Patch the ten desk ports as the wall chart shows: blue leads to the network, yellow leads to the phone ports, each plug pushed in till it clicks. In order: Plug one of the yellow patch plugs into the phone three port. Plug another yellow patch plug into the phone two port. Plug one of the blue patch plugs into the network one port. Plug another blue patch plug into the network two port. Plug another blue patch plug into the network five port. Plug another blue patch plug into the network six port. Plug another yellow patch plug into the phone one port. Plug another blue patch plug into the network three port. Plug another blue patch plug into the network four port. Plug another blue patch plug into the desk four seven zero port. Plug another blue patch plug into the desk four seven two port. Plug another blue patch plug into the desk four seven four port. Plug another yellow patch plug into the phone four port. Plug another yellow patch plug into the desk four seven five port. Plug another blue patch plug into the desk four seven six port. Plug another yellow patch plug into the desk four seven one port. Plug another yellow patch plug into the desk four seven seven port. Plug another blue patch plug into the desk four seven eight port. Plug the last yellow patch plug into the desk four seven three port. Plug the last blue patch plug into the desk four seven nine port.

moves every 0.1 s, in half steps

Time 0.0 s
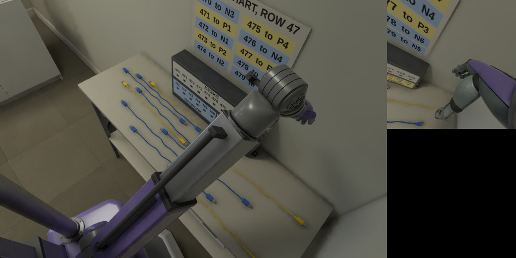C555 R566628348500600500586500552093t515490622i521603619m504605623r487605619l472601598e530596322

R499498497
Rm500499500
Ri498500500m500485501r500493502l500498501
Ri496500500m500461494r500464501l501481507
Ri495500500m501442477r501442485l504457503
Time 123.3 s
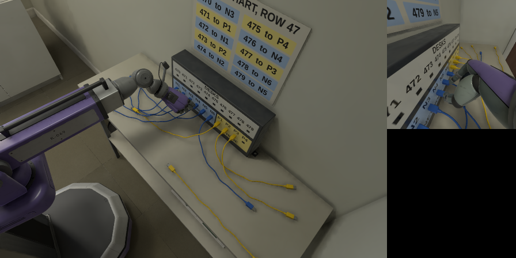C555 R506689417546577545570500429009t515528622i515567623m506536587r491531578l482532570e442654396

hold
B499493500
B497481500
B495468500
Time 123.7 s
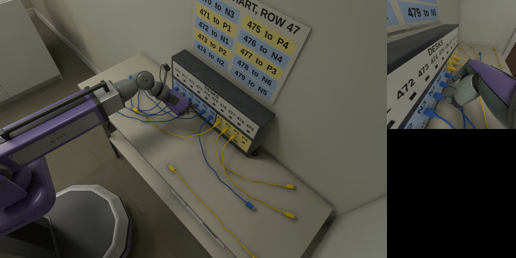C555 R508689412546577545570500429009t515528622i515567623m506536587r491531578l482532570e444654393

B493457500
B491448499
B490441499
B490438500
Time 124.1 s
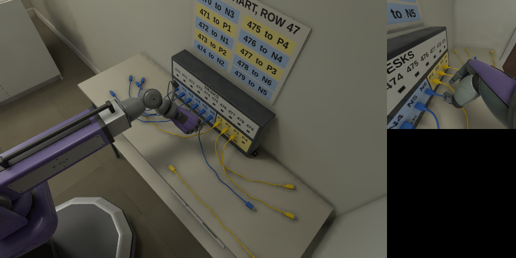C555 R517689390546577545570500428009t515528622i515567623m506536587r491531578l482532570e452654372

B490438500
B491441499
B492447499
B493456500
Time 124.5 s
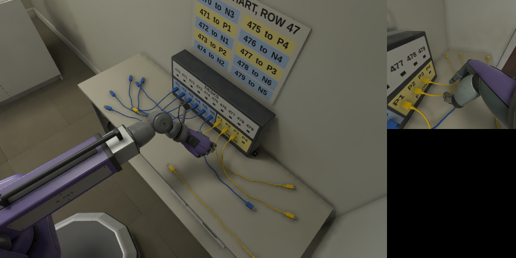C555 R527689367546577545570500428009t515528622i515567623m506536587r491531578l482532570e461654349

B494467500
B496479500
R499498502
hold
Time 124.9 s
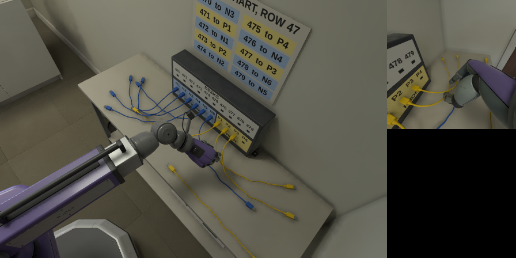C555 R530688360546577545570500429009t515528622i515567623m506536587r491531578l482532570e465654340

hold
hold
hold
R475502522500490500500
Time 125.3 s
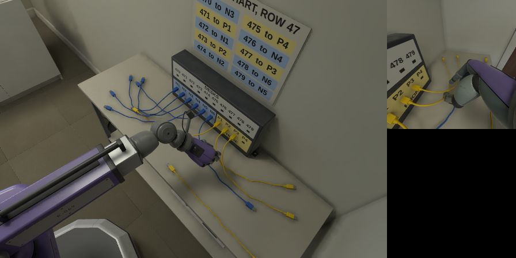C555 R529689360546577545570500429009t515528622i515567623m506536587r491531578l482532570e465654340

R450508548500478500500
R427514572500468500500
R417516584500462500500
R411514589502458501500
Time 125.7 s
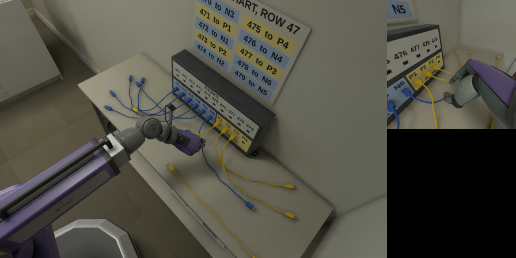C555 R513692376534577554585499447008t515528622i515567623m506536587r491531578l482532570e454656343

R411514589502458501500
R409516591502458501500
R408516590502458501500
R403518589502458501500
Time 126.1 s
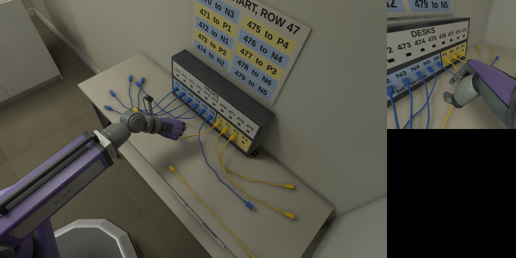C555 R493695396517577561597499474008t515528622i515567623m506536587r491531578l482532570e443659349

R401518590502456501500
R405514590502456501500
R411510592502458501500
R410510596502458501500
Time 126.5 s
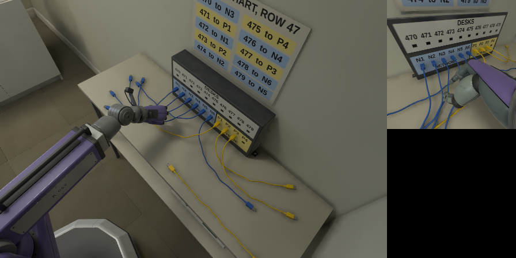C555 R475699413501577564600499500008t515528622i515567623m506536587r491531578l482532570e433662357

R408512597502456501500
R407514599502456501500
R409516598502458501500
R409516598502458501500
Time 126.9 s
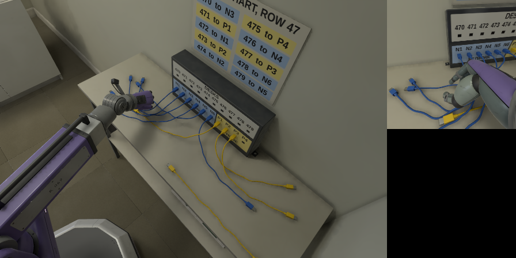C555 R452702436480577560594499533008t515528622i515567623m506536587r491531578l482532570e427664369

R408514597502456501500
R410512594502458501500
R416512588502460501500
R433508570502468501500
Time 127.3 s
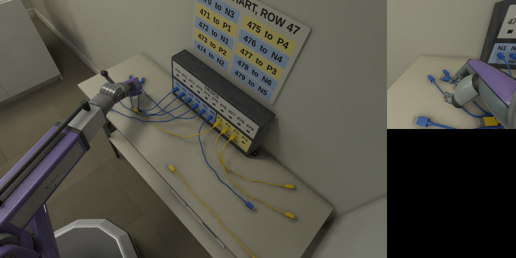C555 R433706455463577552581499558008t515528622i515567623m506536587r491531578l482532570e423667384

R453504548502478501500
R476500525502488501500
hold
hold
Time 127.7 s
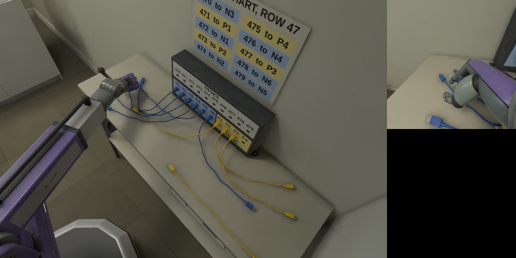C555 R428706459459577550577499564008t515528622i515567623m506536587r491531578l482532570e421668391

hold
hold
R480504487499498502500
R460512473499496502500
R449516465500494500500
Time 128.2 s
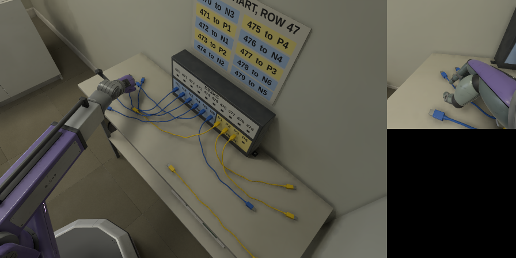C555 R426707458458577549576500565008t515528622i515567623m506536587r491531578l482532570e419669388

R449518465500494500500
R457524474
R472528481498496499500t500502500i500498500
R483528489t501506498i501494499m500500499r500500499
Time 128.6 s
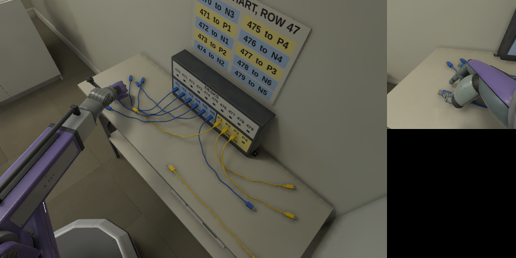C555 R416713451457577547574500567008t515528622i515567623m506536587r491531578l482532570e412673383

R490526493t500502500i500498500m500501500
R495516497
R499504497
Rt500499500
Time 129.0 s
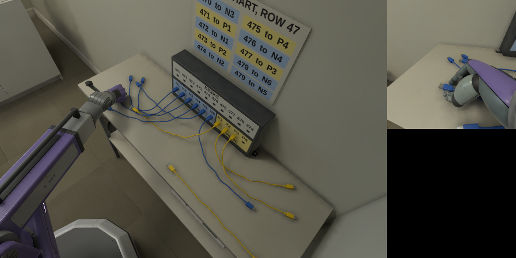C555 R414717451457577547573500568004t516532622i515565623m506537587r491531578l482532570e411676382

Rt499503500i500498500
Rt499504500i501495499
Rt499505500
Rt499505500
Rt500504498i500501500m500499500
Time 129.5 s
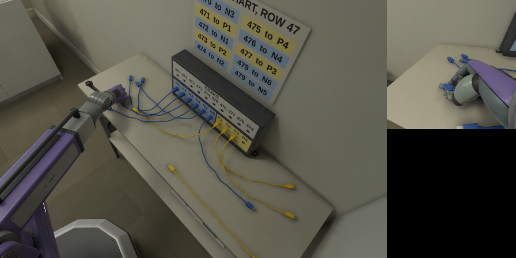C555 R414716451457577547573500568000t516534623i516562622m506537587r491531578l482532570e411676382

Rt500511495i501492498m501498497r500499496l501499498
Rt501517492i502483496m501498496l502499496
Rt501510496i502487497m501498496r500499496
Rt500504499i501493499m500498496r500499496l502500496
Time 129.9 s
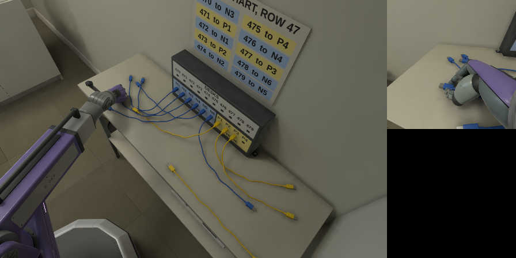C555 R414717451457577547573500568000t516537621i516562622m507535583r491530575l483531566e411676382

Rm500498496r500499496l501499496
Rt501505498m500499496r500499496l501499496
Rt501506498i501494499m500499496r500499496l501499496
Rt501510497i501491498m500499496r500499496l501500496
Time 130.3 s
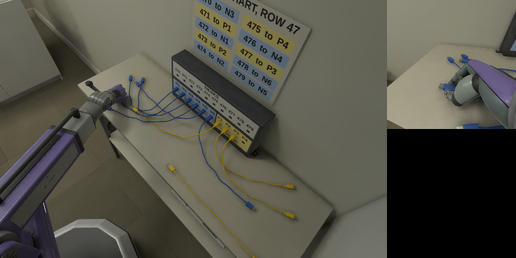C555 R414717451457577547573500568000t516535621i516561622m507533578r491529571l483530561e411676382

R508484496502504501500m500499496r500499496
R522458493502510501500m500499496r500499496l500500498
R541446486500522500500t501511497m500499496r500500496l500501498
R560454483499536502500
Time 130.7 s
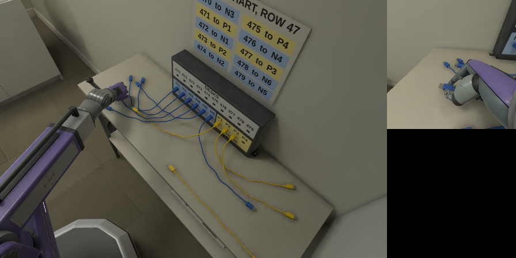C555 R419710450460577550578500562000t515535622i516561622m507532573r492528567l483531557e412671381

R570462482500548500500t501513496i501490498m500500497r500500497
R572462483500552500500t502515495i502488497m500501498r500501497
R572458483501554498500t502517493i502485496
R572458483499554497500t503519492i503483495m500501499
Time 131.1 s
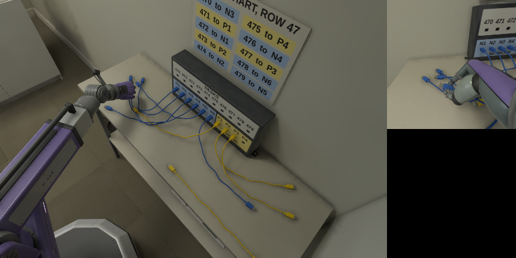C555 R434702447479577561595501531000t515536622i516560622m507532571r492529564l483531556e412664380

R572456483499554497500t503521491i503482494
R572456483500556500500t503521491i503482494
R572454483500556500500
R571456485501554498500
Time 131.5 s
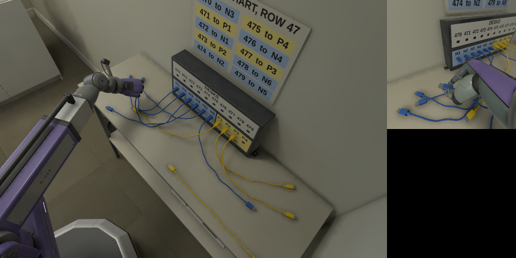C555 R450693444503577564600501493000t516538621i516559622m507533570r492529564l483531556e413657386

R571456485499554497500
R572458483498554499500
R572456483498556499500
R572458486500554500500
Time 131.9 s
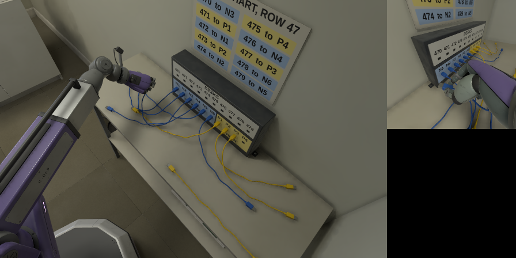C555 R466684440527577558590501456000t516539621i516560622m507533570r492529564l483531556e418649397

R573460489500552500500
R572466493498548499500
R563480504498538499500t501518492i503481493
R546502514500522500500
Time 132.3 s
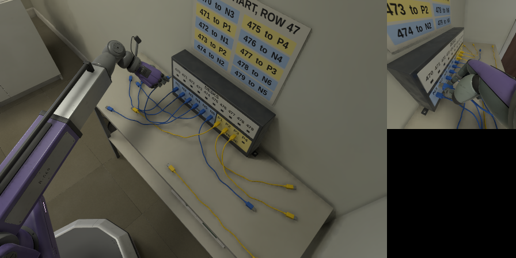C555 R481678439544577546571501430000t516539621i516559622m507533570r492529564l483531556e428644410

R526512515t501515494i503484495
R512506508t501513495i502486496
R503500499499500497500t501507497i501493498r500500498
hold
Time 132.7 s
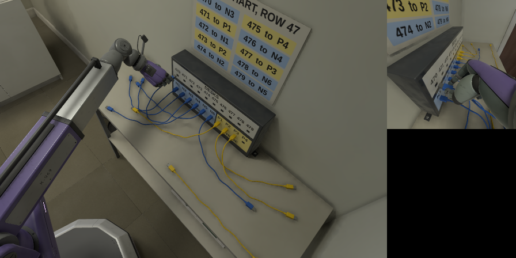C555 R485679441547577544568500427000t516538622i516560622m507533570r492529564l483531556e431645414

hold
hold
hold
hold
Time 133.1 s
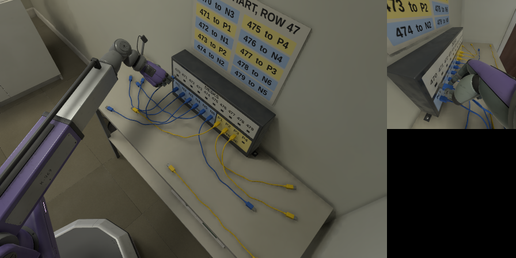C555 R484680441547577544568500427000t516538621i516560622m507533570r492529564l483531556e431645414

R503496502500500507500
R507494504501500513500
R510494507499500512500
R511496505500500507500
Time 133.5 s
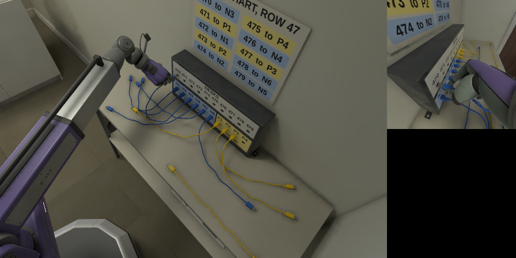C555 R485679442543579544568504427000t516538621i516560622m507533570r492529564l483531556e434643415

R510498507
R510498507
R507498504
Rt501508497i501491498
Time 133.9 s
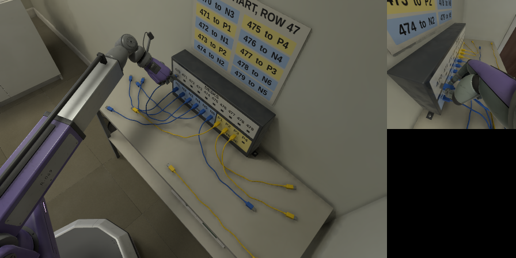C555 R487679444541580543568505427000t515538621i516561622m507533570r492529564l483531556e436642417

Rt503511496i502488497r500500499
Rt503513495i502485496
Rt503515494i503483495
R502498501t504520491i504478492l501500501
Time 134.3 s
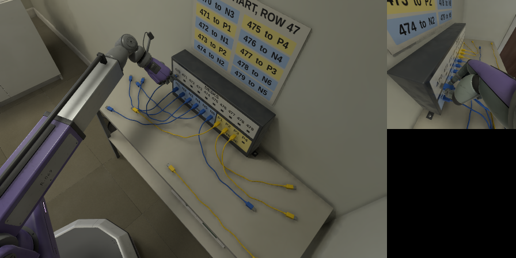C555 R487679444541580543568505427000t515537622i516561622m507533570r492529564l483531556e436642417

R502500508t505530484i506469486m500500501l501500502
R503500514t505531483i505467485
R505500518t505531483m500499500l500500501
R508500520m500500499
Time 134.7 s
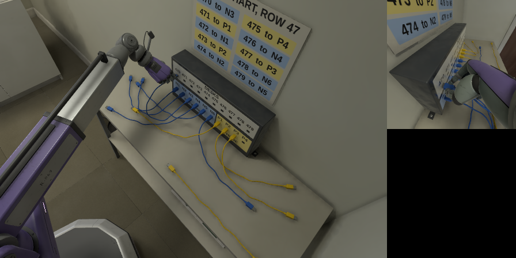C555 R488679445541580543568505426000t515538621i516562622m507533571r492529564l483531557e437642419

R514502522
R516502523
R512500518t506530483
R510502514
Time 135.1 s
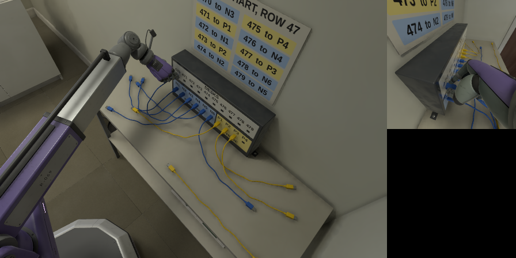C555 R489679447541580543567505426000t511541620i515564623m507533570r492529564l483531557e439642421

hold
hold
hold
R503500502t509526486i507465486
R499500497t507519491i505474492
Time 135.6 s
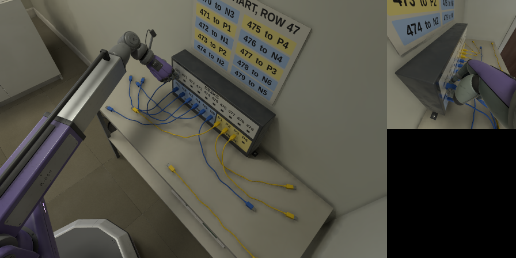C555 R489679447541580543567505426000t511541620i516564623m507533570r492529564l483531557e438642421

R499500497t502507497i501491498r500500499
Rt498500500i497501500r500500501
R507494504r499500500
Rt499500500i498501500r500500499
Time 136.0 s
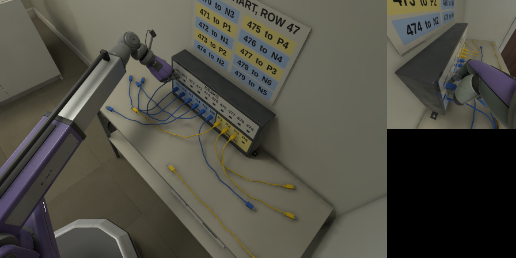C555 R489679447541580543568505427000t510539621i517567623m507533570r492529565l483531557e438642420

Rt500499499i499500500r500500499
Rt500497499i498502500
Rt502490500i498506500m500500504r500500503l500499504
Rt504488501m500501505r499501507l500500504
Rt504491502i500503500m500502511r499501505l500500509
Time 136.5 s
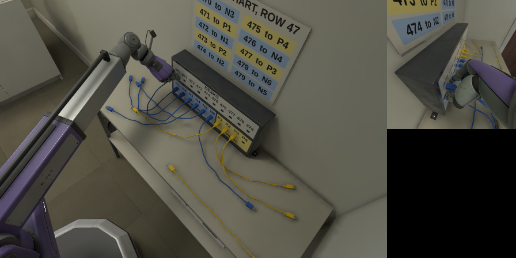C555 R489679447541580543568505427006t512531620i515571623m507533573r492529568l483531559e438642420

Ri500499500m500501506r500500503l500500505
Rt502499501i500497500m500501504r500501503l500500506
Ri500497500m499501503r500501503l500500505
R502498494t501500500r500501503
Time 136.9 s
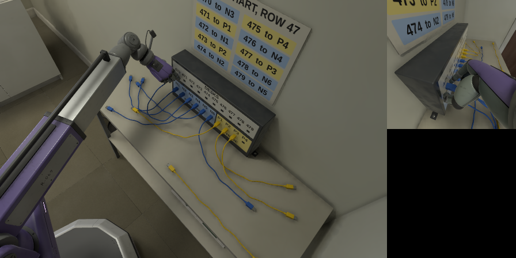C555 R489679447541580543568505427011t514527622i515570623m507534579r492530573l482531565e438642420

R506498492m500501503r500501503l500501502
Rm500501503r499501503l500501502
Rm500501503
Rm500501504l500501502
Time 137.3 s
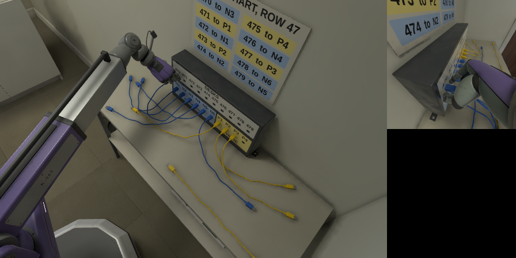C555 R490679447541580544568505427011t515527622i515569623m506536585r491531578l482531569e439642419

Rl500501502
hold
hold
hold
R501496496
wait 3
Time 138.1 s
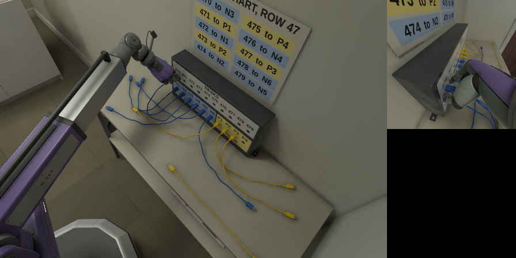C555 R490679446541580544568505427011t515527622i515569623m506536587r491532579l482532570e439642419

R487476487500498500500t500501500i500498500
R473458479500494500500
R454462486501484498500
R441486506502472497500
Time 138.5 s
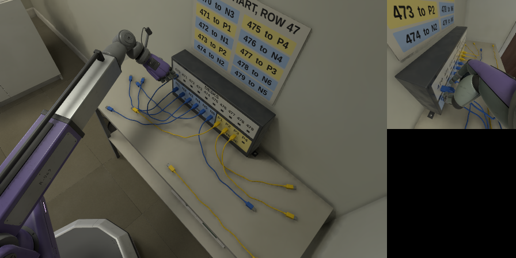C555 R485674444539580546572505431009t515528622i515567623m506536587r491532579l482532570e434638414

R433524532502462497500
R431554552502456497500
R428570563504452498500
R430572564504450498500
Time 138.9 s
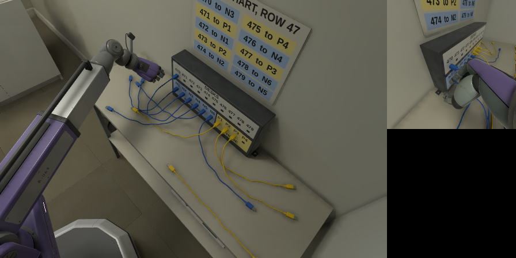C555 R470683454525578557589504455009t515528622i515567623m506536587r491532579l482532570e424647411

R432572568502450497500
R436570570502450497500
R437570568502452497500
R438564562502456497500
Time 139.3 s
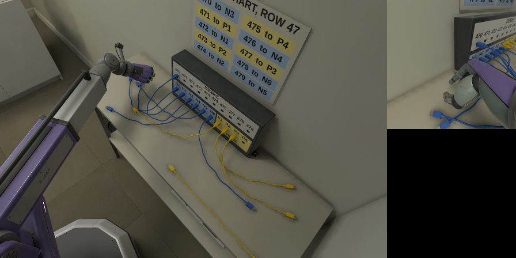C555 R455698469506577563599501489009t515528622i515567623m506536587r491532579l482532570e418660413

R449552547503464499500
R465534530503474499500
R483516515
hold
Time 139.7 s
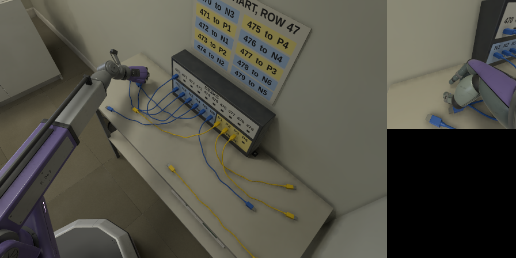C555 R447706477495577564600500507009t515528622i515567623m506536587r491532579l482532570e416668415

R499500497500498500500
hold
hold
R478504500
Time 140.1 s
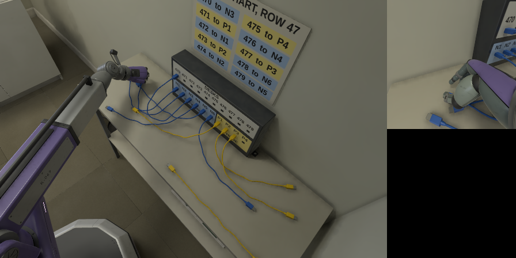C555 R447706477495577564600500508009t515528622i515567623m506536587r491532579l482532570e416668414

R456510501500502500500
R441514501
R441516501500502500500
R451522501
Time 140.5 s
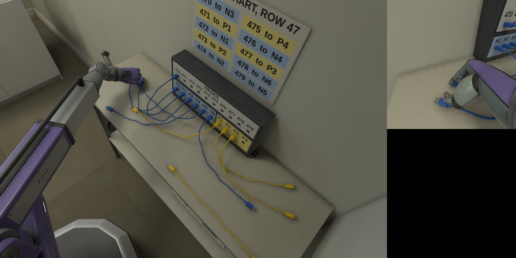C555 R436710477496577564600500507009t515528622i515567623m506536587r491532579l482532570e406671415

R467526499t500501500i500498500
R481530499i500497500
R488526499t501507498i501492498m500499498r501499498l501500499
R494514498t500502500i500499500m499500500r500500499l501500501
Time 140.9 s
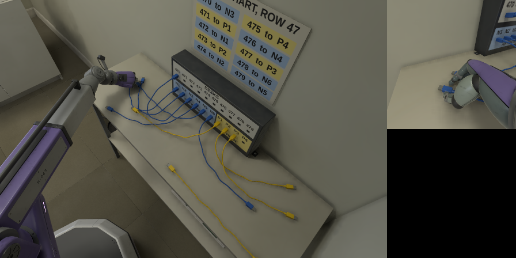C555 R431716477496577564600500507005t515530621i516563622m506536586r491532578l482532570e402676415

Rt500503499i500497499m500500499l501500500
Rt500508497i501491498m500499497r500499496l501500498
Rt501510497i502489498m501498496l501499496
Rt502514495i503485496m500498496r500499496l502499496
